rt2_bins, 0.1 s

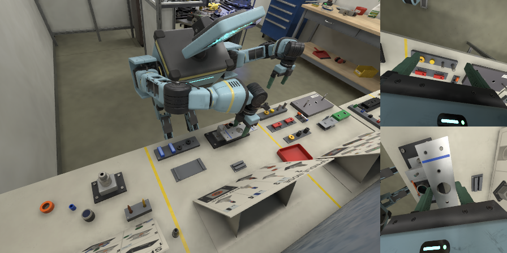R 468 67 110, -1 0 -100, 100 -1 -1, 55. L 300 454 161, 0 -1 -100, -1 100 -1, 110. Base. Camera 844 -456 734, -57 37 -73, 46 88 8

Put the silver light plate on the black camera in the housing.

0 118 128 128 128 128 128 150 128 128 128 128 128 128 0 128 128 128
